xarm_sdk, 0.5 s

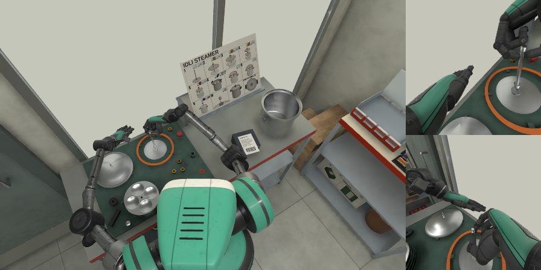R 619 -40 152, -26 58 -77, 89 46 4, 0, tips 18 35 106, 19 54 108, 7 45 62, -10 42 56, -22 42 51. L 671 67 87, -10 -24 -97, -91 42 -1, 28, tips 56 -104 74, 26 -140 101, 4 -154 102, -17 -145 98, -39 -120 89. Base. Camera -116 91 1252, 46 -28 -84, -52 -86 0
right.set_servo_cartesian([618.6, -39.7, 151.9, 177.1, -39.5, 119.1])
right.set_gripper_position(0)
right.move_thumb(17.7, 35.2, 106.0)
right.move_index(18.9, 54.0, 108.3)
right.move_middle(6.6, 44.7, 62.5)
right.move_ring(-10.5, 42.4, 55.8)
right.move_little(-22.0, 41.9, 51.0)
left.set_servo_cartesian([670.9, 67.2, 87.1, -179.5, -15.1, -114.9])
left.set_gripper_position(246)
left.move_thumb(55.6, -104.1, 73.9)
left.move_index(26.2, -140.1, 101.1)
left.move_middle(4.0, -153.6, 102.1)
left.move_ring(-17.4, -144.7, 97.6)
left.move_little(-39.2, -120.4, 88.5)
base.move(0.0, 0.0, 0.0)

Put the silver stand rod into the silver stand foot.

right.set_servo_cartesian([617.0, -39.9, 144.3, 176.5, -41.6, 119.5])
right.set_gripper_position(1)
right.move_thumb(17.7, 39.2, 105.0)
right.move_index(19.8, 49.6, 105.8)
right.move_middle(6.6, 44.7, 62.4)
right.move_ring(-10.7, 42.6, 55.5)
right.move_little(-21.4, 41.2, 51.1)
left.set_servo_cartesian([670.8, 67.2, 87.2, -179.5, -15.1, -114.9])
left.set_gripper_position(250)
left.move_thumb(55.7, -104.0, 73.9)
left.move_index(26.9, -142.7, 97.3)
left.move_middle(4.8, -153.0, 101.6)
left.move_ring(-17.8, -144.5, 98.3)
left.move_little(-39.7, -122.6, 85.1)
